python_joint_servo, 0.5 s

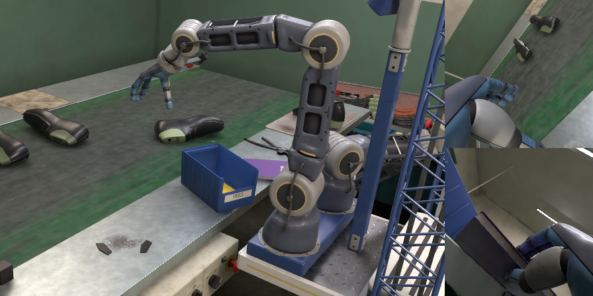R joints 120 90 42 108 40 68 -158, 441 -406 21, 85 40 -34, 31 15 94, 8, tips 13 29 104, 16 50 105, 4 50 105, -10 50 102. L joints 9 -8 -6 110 12 42 -22, 603 207 390, 0 0 -100, -100 0 0, 81, tips 13 10 103, 18 -89 104, 3 -89 105, -11 -90 102. Torso joints 430. Camera -235 1283 854, 46 -80 -39, -84 -53 9
right.servo_j([2.102, 1.575, 0.731, 1.889, 0.700, 1.180, -2.759])
right.gripper.move(0.008)
right.move_thumb(0.013, 0.029, 0.104)
right.move_index(0.016, 0.050, 0.105)
right.move_middle(0.004, 0.050, 0.105)
right.move_ring(-0.010, 0.050, 0.102)
left.servo_j([0.160, -0.135, -0.106, 1.922, 0.217, 0.739, -0.383])
left.gripper.move(0.081)
left.move_thumb(0.013, 0.010, 0.103)
left.move_index(0.018, -0.089, 0.104)
left.move_middle(0.003, -0.089, 0.105)
left.move_ring(-0.011, -0.090, 0.102)
torso.move(0.430)

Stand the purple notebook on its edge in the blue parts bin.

right.servo_j([2.107, 1.268, 0.891, 2.141, 0.855, 0.920, -2.698])
right.gripper.move(0.000)
right.move_thumb(0.017, 0.058, 0.089)
right.move_index(0.017, 0.031, 0.097)
right.move_middle(0.004, 0.041, 0.101)
right.move_ring(-0.010, 0.044, 0.100)
